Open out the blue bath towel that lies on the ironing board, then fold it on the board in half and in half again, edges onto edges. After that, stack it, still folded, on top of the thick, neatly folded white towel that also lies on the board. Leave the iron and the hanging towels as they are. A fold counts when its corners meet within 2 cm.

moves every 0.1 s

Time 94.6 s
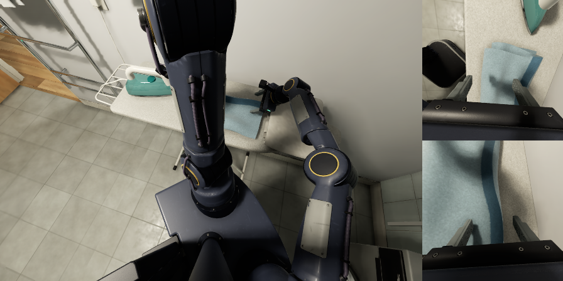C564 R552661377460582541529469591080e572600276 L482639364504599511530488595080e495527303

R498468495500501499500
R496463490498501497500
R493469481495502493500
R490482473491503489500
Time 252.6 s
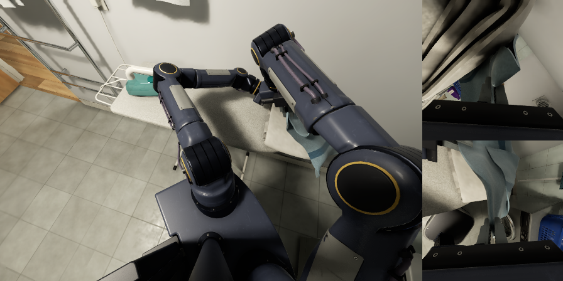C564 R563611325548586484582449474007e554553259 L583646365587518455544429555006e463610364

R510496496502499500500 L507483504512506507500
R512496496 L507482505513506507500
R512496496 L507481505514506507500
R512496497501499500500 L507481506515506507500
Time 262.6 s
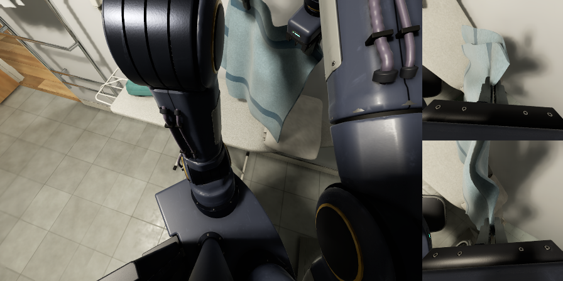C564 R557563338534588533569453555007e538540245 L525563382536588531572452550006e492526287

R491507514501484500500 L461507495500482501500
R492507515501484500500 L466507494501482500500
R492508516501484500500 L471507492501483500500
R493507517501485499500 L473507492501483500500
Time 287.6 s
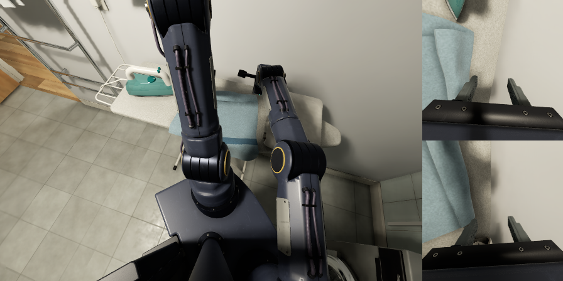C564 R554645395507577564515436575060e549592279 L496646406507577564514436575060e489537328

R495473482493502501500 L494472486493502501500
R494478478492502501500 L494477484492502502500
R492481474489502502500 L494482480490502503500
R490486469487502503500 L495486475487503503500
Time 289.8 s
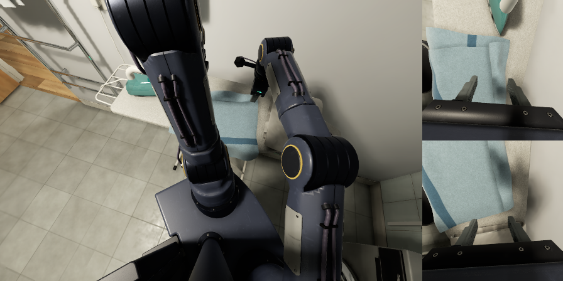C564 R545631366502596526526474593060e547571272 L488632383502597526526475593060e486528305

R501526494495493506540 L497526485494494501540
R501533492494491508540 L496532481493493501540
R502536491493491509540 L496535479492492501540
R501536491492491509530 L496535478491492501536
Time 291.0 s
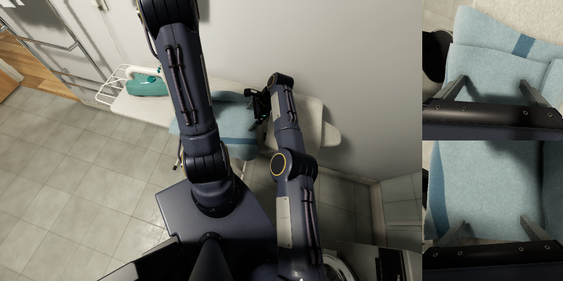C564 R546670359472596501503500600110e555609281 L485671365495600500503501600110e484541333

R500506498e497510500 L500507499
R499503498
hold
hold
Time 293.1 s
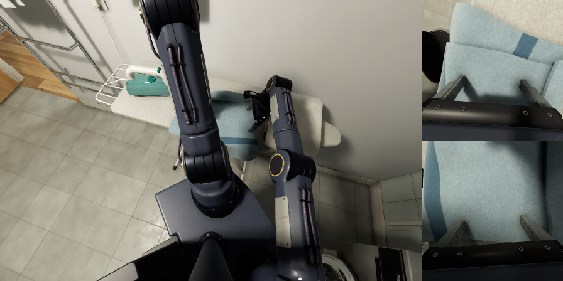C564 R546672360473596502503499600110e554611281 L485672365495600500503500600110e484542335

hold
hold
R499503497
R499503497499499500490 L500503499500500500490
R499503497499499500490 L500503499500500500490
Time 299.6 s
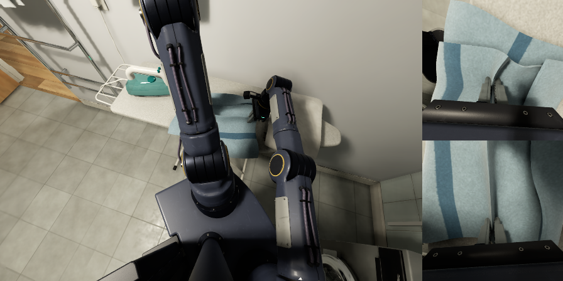C564 R546672360473596501503499600006e554610281 L485672365495600501503499600006e484542335

R496497499 L494495501503502500500
R494494500502501500500 L492494507504504500500
R491494502504503500490 L491495511504505500500
R490494503505506500500 L492498514504505500500
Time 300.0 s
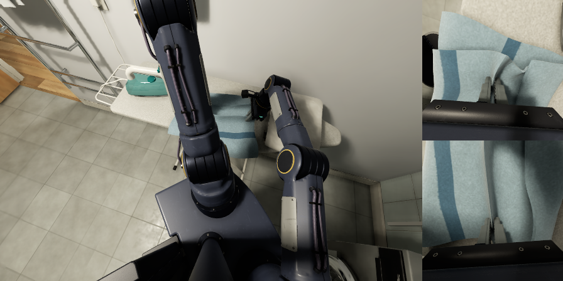C564 R544670360473596505505496600006e556600280 L482670368495600506508495600006e483540332

R490497503506507500500 L493500515505505500500
R490499504506507499500 L493500516505506500500
R491500505505506499500 L494501514504505500500
R492500505504505500500 L495501513504504500500
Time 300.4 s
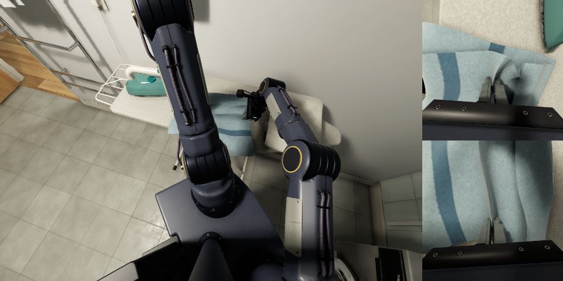C564 R540670363475596515515488598005e556592279 L479670376496599512516488598006e481542333

R494501504504504500500 L496501510503503500500
R496501503503503500500 L498501507503502499500
R497501501502501500500
L499501500
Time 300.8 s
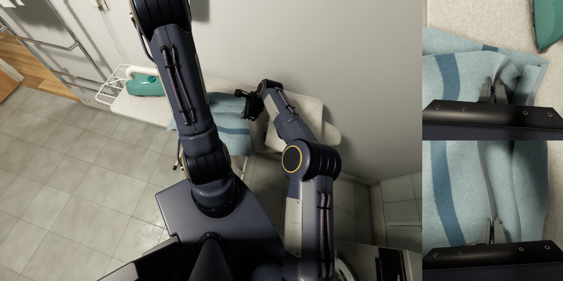C564 R538670364475595519518485597005e555590278 L478670378498599515518485597006e480542334

hold
R500500499
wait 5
R500500499501501500500 L500501501500501500500
R500500499501502500500 L500501504500502500500
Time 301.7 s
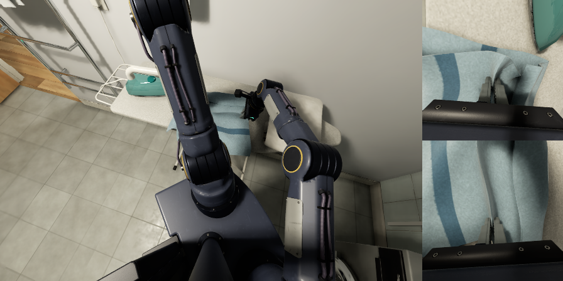C564 R538670364475595520518485597005e555590278 L478670379498599515519485597006e479543334

R500500499501503499500 L501501506501503500500
R499500499501504499500 L502501508501503500500
R499499499501504500500 L501501510501503500500
R499499500501504500500 L501501510501504500500
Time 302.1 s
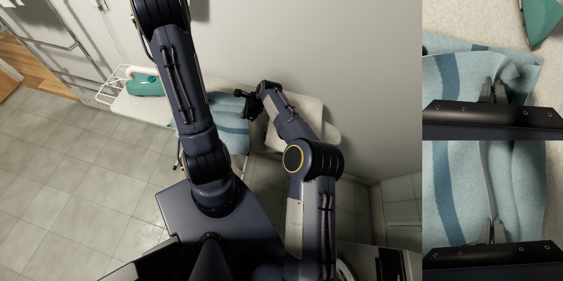C564 R538670365477595521523484596005e555588278 L479670382498599516523485596006e479544336

R500499500501504500500 L501501509501504500500
R499499499501504500500 L502501507501503500500
R500500499501503500500 L501501505501502500500
R500500499 L501501504501502500500
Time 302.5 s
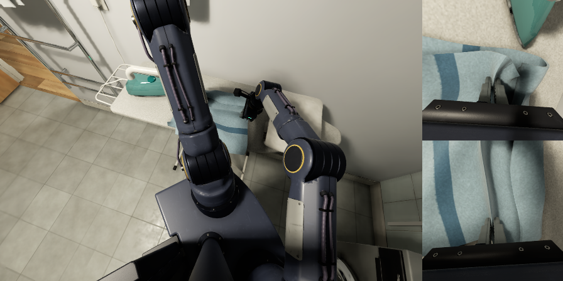C564 R538669365478595524527483595005e555586277 L480670386499599517527484595006e479545337

L500501502
hold
hold
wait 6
R498495496500501500500 L498495496500500500500
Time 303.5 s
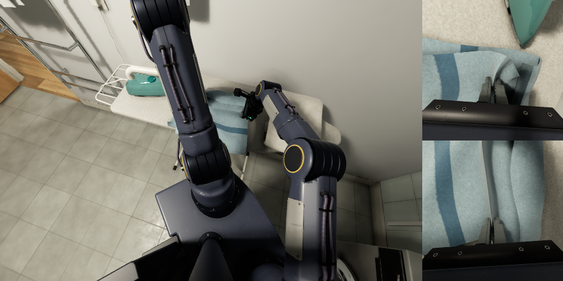C564 R538669365478595523528483595005e555586277 L480670387500599517528484595006e478545337

R497488492498501500500 L497489492499500501500
R496480487497500500500 L496482486497499501490
R495477484496499501500 L495478483496499501500
R494474482496500502500 L494475481495500501500
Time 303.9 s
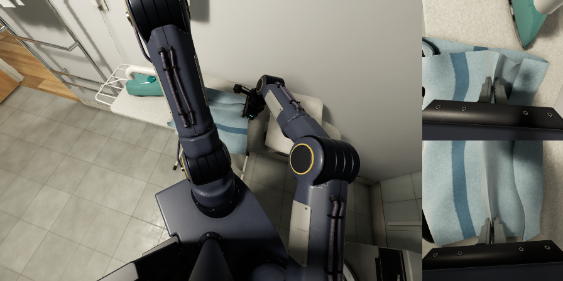C564 R537661360478595520527487595005e555579275 L478663382498599513527488595006e480540330

R494476480495500502500 L494476480495500501500
R494477479495500501500 L494476480495500501500
R493477479495500501500 L494477479495500502500
R493477479495500502500 L493477479495500502500
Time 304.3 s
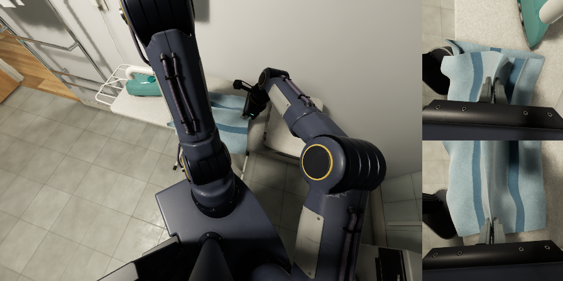C564 R534650352475596513528494596005e555569270 L475651373496600506527496596005e482534320

R493478479495500502500 L493478479495500501500
R494480479495500501500 L493480480495500501500
R494483481495500501500 L494483482495500501500
R495486486496500501500 L495487485496500501500
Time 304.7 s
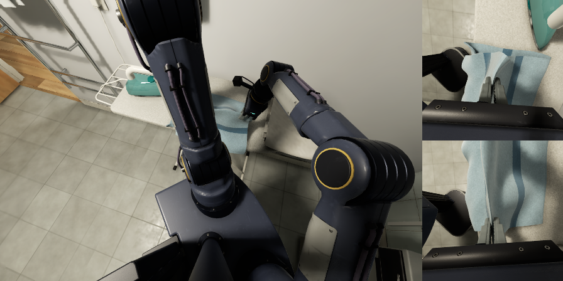C564 R531641344473596507528501596005e555562266 L473643365494600499527502596005e485530311

R497491489497500501500 L497491489
R498495493 L498495494
L499499497499500500500
R500501499499500500500
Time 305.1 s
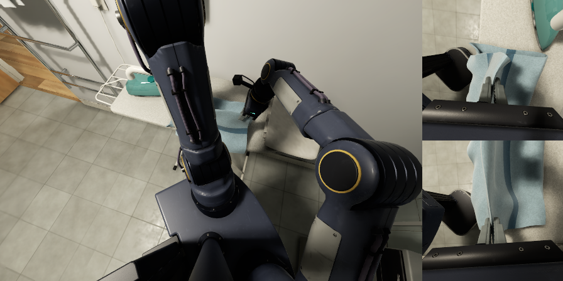C564 R530639342473596505528503596005e555560264 L472641363494600498527504596005e486529308

R500501499
L500500499
hold
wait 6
R499500498 L499500498
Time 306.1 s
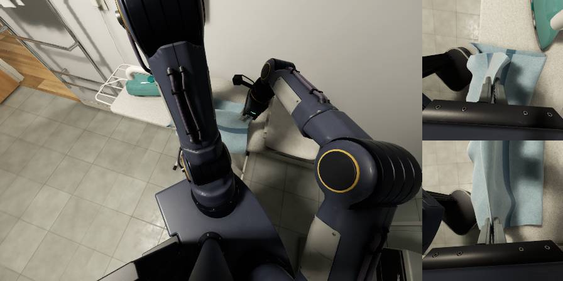C564 R531639342473596504528503596005e555560265 L472641363494600497527504596005e486529308

R498498493499500500500 L498497493499500501500
R496495486498500501500 L496494486498500501500
R493491478497500501500 L494490479497500501500
R491488473496500501500 L492487474496500501500
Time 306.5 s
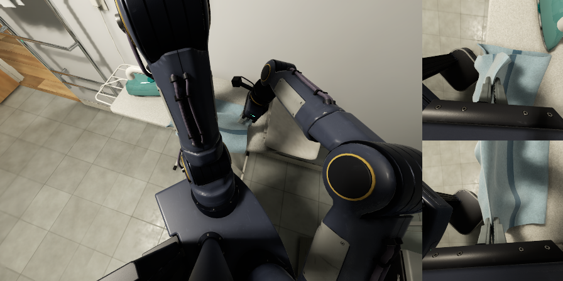C564 R528636336472596502528506596005e555557262 L470637357493600495527507596005e488528304

R490486470496500501500 L490485472496500501500e514495478
R491486471496500501500 L491484473497500501500e515495478
R492482474 L492481475
R494479479 L494479479
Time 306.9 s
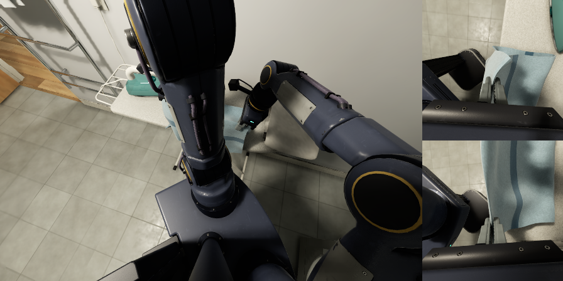C564 R525630326471596498528510596005e555548254 L467631348492599492527510596005e494526294

R498476491501500500500 L497477490500500500500
R501474503502499500500 L501474503502500499500
R503476510502499499500 L503475511502500499500
R504480511502500499500 L504480512502500499500
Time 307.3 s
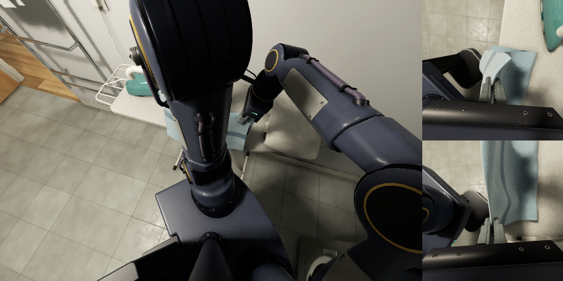C564 R525619327472596501527507596005e555545251 L467619349493600494527508596005e497526287

R503485509 L503485510
R503489507501500500500 L502488506501500500500
R501494503501500500500 L501494502501500500500
hold
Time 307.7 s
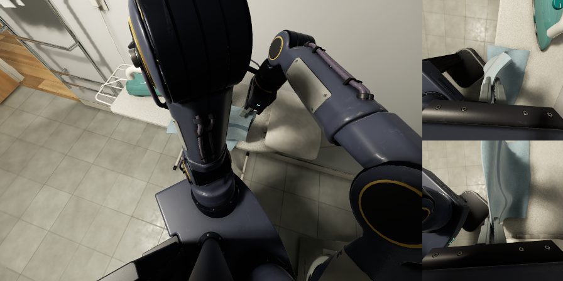C564 R526614330472596503527505596005e555546251 L468615351493600496527506596005e497526286

L500501499
hold
hold
hold
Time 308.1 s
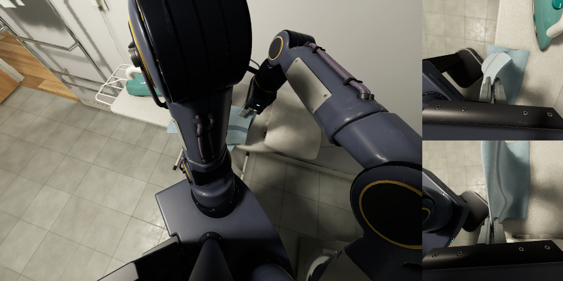C564 R526614330472596503528505596005e555546251 L468615352493600496527506596005e497526286

hold
hold
hold
hold
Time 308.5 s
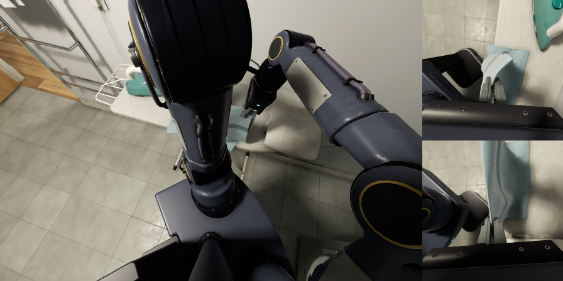C564 R526614330472596503528505596005e555546251 L468615352493600496527506596005e497526286

hold
hold
hold
hold
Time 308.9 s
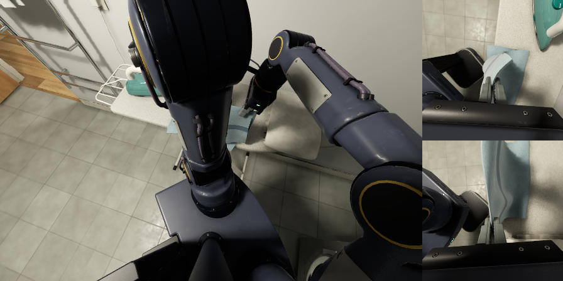C564 R526614330472596503528505596005e555546251 L468615352493600496527506596005e497526286

hold
hold
hold
hold
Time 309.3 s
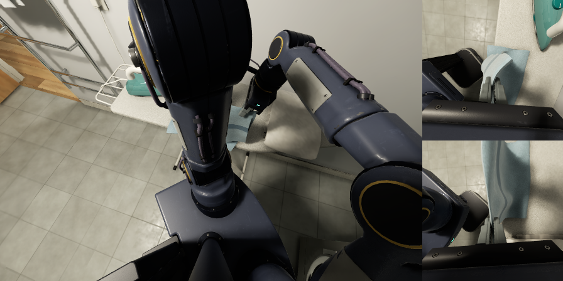C564 R526614330472596503528505596005e555546251 L468615352493600496527506596005e497526286

hold
hold
hold
hold
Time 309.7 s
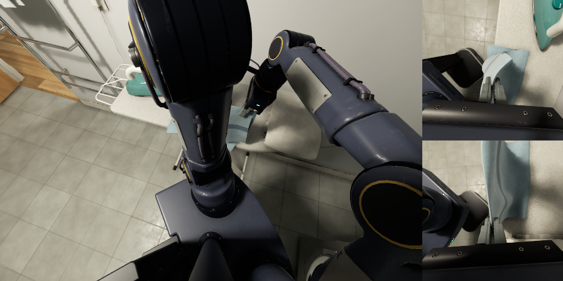C564 R526614330472596503528505596005e555546251 L468615352493600496527506596005e497526286

hold
hold
hold
hold
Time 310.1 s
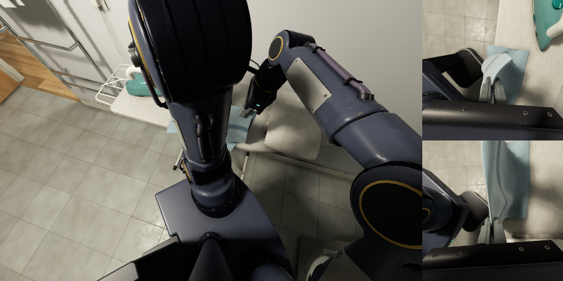C564 R526614330472596503528505596005e555546251 L468615352493600496527506596005e497526286

hold
hold
hold
hold
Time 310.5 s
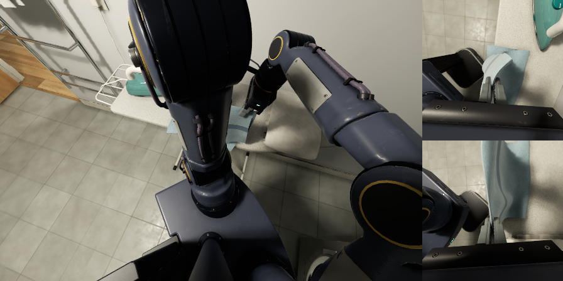C564 R526614330472596503528505596005e555546251 L468615352493600496527506596005e497526286

hold
hold
hold
hold
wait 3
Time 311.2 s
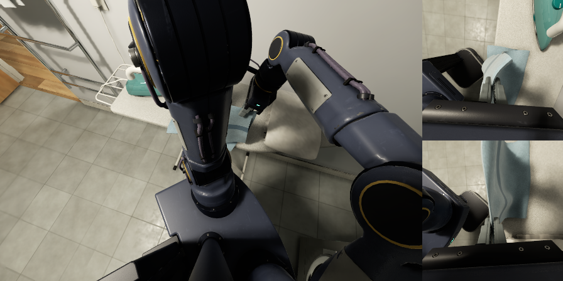C564 R526614330472596503528505596005e555546251 L468615352493600496527506596005e497526286

R495502495e494497497 L497502494
R490503491 L494503488
R483504486 L490505481499500500500
R479507483499500500500 L488508478
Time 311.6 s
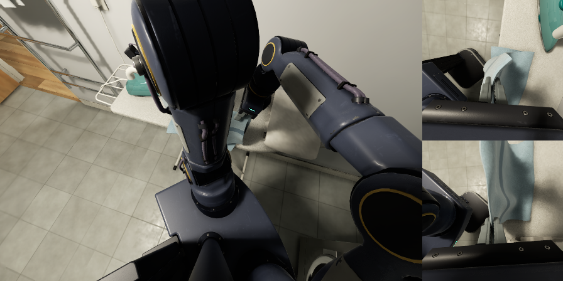C564 R521616326472596502528505596005e552544249 L465616346493600495527506596005e498526284

R479512484 L489514480
R483519486499500501500 L492520485499500501500
R489524491 L496525491
R496527495 L499526496
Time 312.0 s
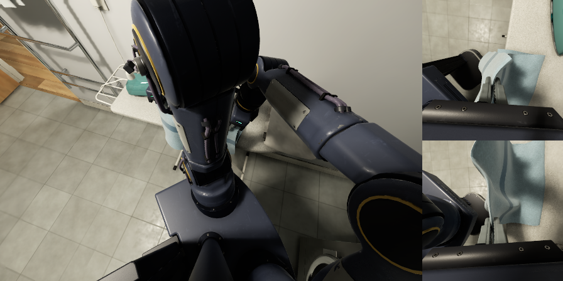C564 R515624321472596501528507596005e550543248 L463625341492600494528508596005e498526285

R499528497 L500525498
R500525498 L500522498
R500518498 L500518498
R500513498 L500513498
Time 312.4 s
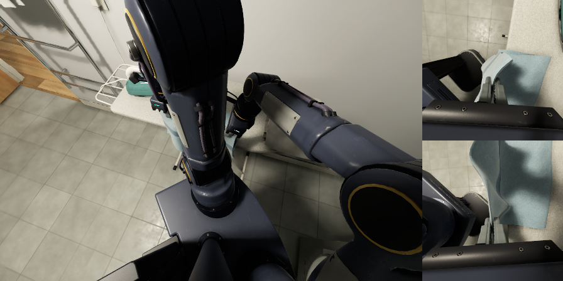C564 R515633321472596501528507596005e551545251 L463634341492600494528508596005e495526291

R500507498
R500503498 L500502499
hold
hold
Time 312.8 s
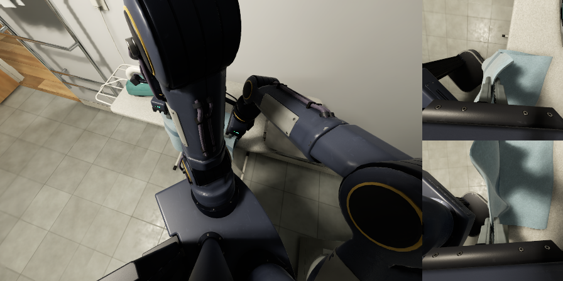C564 R515634321472596502528507596005e551545251 L463635341492600495528507596005e495526292

hold
hold
hold
hold
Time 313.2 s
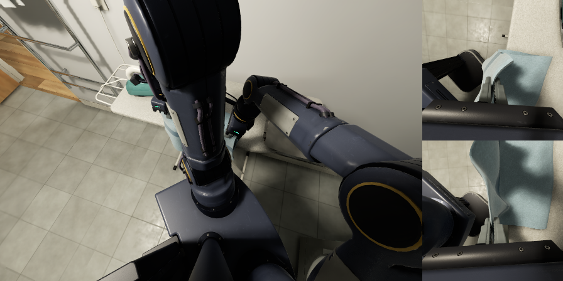C564 R515634321472596502528507596005e551545251 L463635341492600495528507596005e495526292

hold
hold
hold
hold
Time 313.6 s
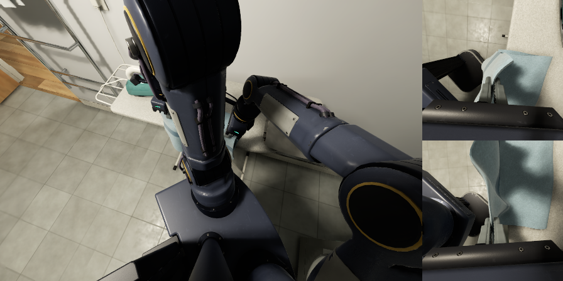C564 R515634321472596502528507596005e551545251 L463635341492600495528507596005e495526292

hold
hold
hold
hold
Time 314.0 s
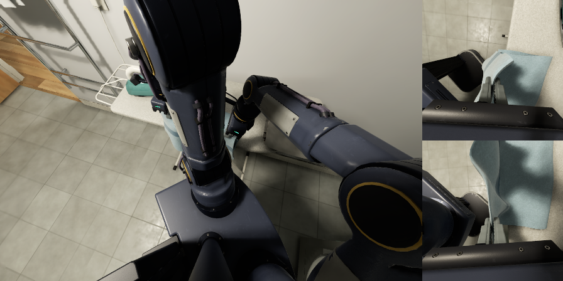C564 R515634321472596502528507596005e551545251 L463635341492600495528507596005e495526292

hold
hold
hold
hold
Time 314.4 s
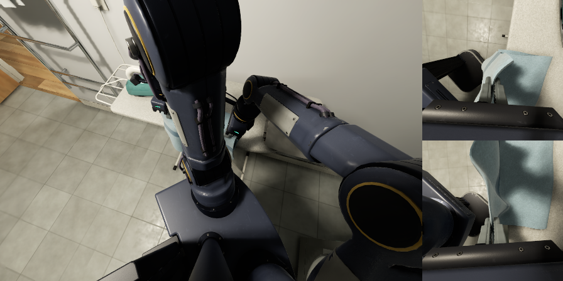C564 R515634321472596502528507596005e551545251 L463635341492600495528507596005e495526292

hold
hold
hold
hold
hold
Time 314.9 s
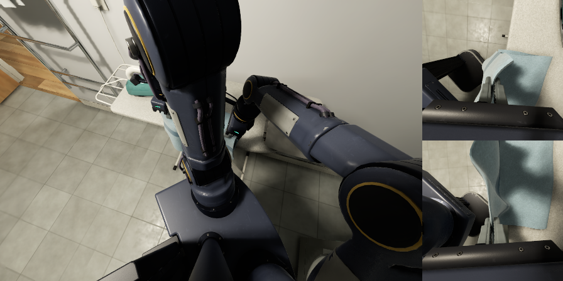C564 R515634321472596502528507596005e551545251 L463635341492600495528507596005e495526292

hold
hold
hold
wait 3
R502502503 L501501503
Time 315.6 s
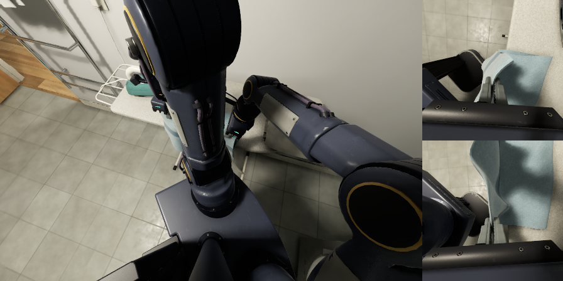C564 R515634321472596502528507596005e551545251 L463635341492600495528507596005e495526292

R505503509 L502502509501500499500
R508504515501500499500 L504504516
R510505519502500499500 L505505521502500499500
R510506521503500500500 L506506523503500500500
